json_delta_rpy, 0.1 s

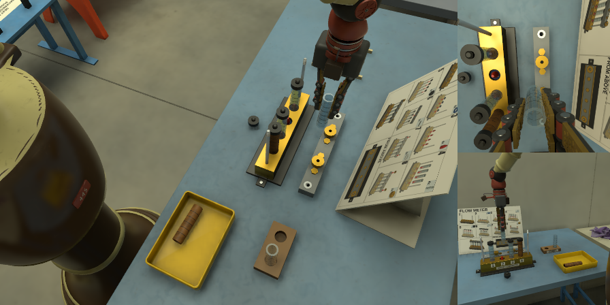R 675 340 1018, 0 -1 -100, 99 -17 0, 23. Camera 648 -201 1668, -20 48 -86, 96 28 -7

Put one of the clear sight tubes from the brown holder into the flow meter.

{"arm": {"position": {"x": -17.5, "y": 9.2, "z": -0.1}, "grip": 0.13}}
